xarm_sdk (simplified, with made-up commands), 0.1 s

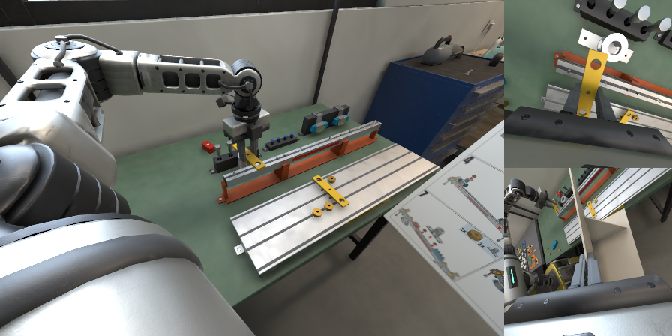R 508 -234 384, -8 70 -71, 77 -42 -49, 3. L 409 358 160, 3 1 -100, 98 -20 3, 27. Base. Head 43 43. Camera 101 56 508, 54 50 -68, 68 -73 0
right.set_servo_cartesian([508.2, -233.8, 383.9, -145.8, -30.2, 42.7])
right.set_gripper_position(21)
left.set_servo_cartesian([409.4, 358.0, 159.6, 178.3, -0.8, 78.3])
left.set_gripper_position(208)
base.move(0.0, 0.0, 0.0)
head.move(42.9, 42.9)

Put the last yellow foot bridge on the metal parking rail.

right.set_servo_cartesian([507.8, -233.7, 385.0, -145.5, -30.2, 42.5])
right.set_gripper_position(1)
left.set_servo_cartesian([418.7, 295.8, 159.1, 178.1, -0.8, 76.2])
left.set_gripper_position(132)
base.move(0.0, 0.1, 0.0)
